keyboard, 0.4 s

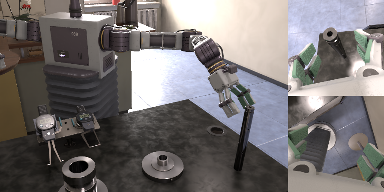R -645 391 1076, 0 100 0, -95 0 32, 112. L 337 441 831, 47 70 -53, -76 2 -65, 85. Camera 689, 0 43 90, 100 -1 0

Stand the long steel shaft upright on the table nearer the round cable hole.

R> w1 L> a33 r58 w36 z14
